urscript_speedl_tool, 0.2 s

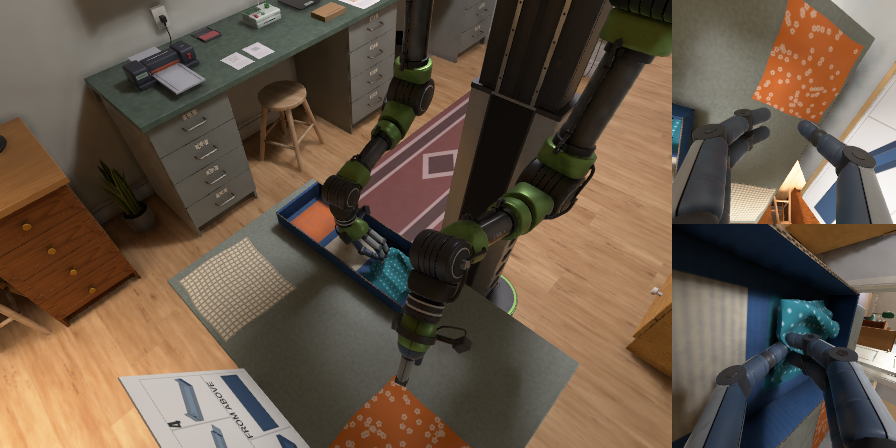R 60 921 645, 62 71 -33, 63 -71 -33, 0, tips 0 -5 146, 12 10 147, -12 8 147. L 83 737 270, -8 98 -16, -42 -18 -89, 29, tips 0 24 146, 12 -22 146, -12 -23 146. Base. Camera 950, -5 77 64, 100 7 0

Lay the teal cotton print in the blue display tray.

speedl(in_tool([-0.004, 0.008, -0.010, -0.01, 0.03, 0.03]), a=5) # right
rq_move(235) # right
set_thumb([0.000, -0.095, 0.020]) # right
set_index([0.000, 0.060, 0.010]) # right
set_middle([0.000, 0.074, 0.011]) # right
speedl(in_tool([0.000, 0.000, 0.000, 0.00, 0.00, 0.00]), a=5) # left
rq_move(196) # left
set_thumb([0.000, 0.000, 0.000]) # left
set_index([0.000, 0.000, 0.000]) # left
set_middle([0.000, 0.000, 0.000]) # left
set_base([0.000, 0.000, 0.00])
